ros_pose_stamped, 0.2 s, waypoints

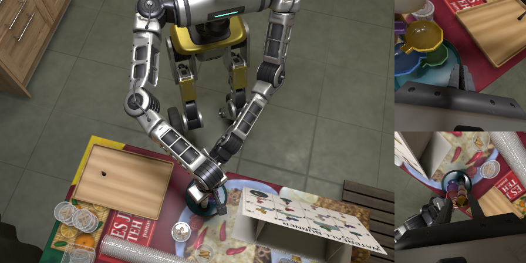R 587 -190 946, 0 0 -100, 41 -91 0, 37. L 484 -196 753, 23 -67 -71, -95 -32 -1, 7. Camera 821 -287 2070, -36 10 -93, 26 97 0
right_pose: {position: {x: 0.5867, y: -0.1897, z: 0.9464}, orientation: {x: -0.978, y: -0.207, z: 0.000, w: 0.001}}
right_gripper: {position: 0.0375}
left_pose: {position: {x: 0.4843, y: -0.1961, z: 0.7531}, orientation: {x: 0.748, y: -0.541, z: 0.315, w: 0.220}}
left_gripper: {position: 0.0075}

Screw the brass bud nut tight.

right_pose: {position: {x: 0.5868, y: -0.1905, z: 0.9460}, orientation: {x: -0.905, y: -0.426, z: 0.001, w: 0.001}}
left_pose: {position: {x: 0.4838, y: -0.1968, z: 0.7527}, orientation: {x: 0.747, y: -0.543, z: 0.313, w: 0.223}}
left_gripper: {position: 0.0001}
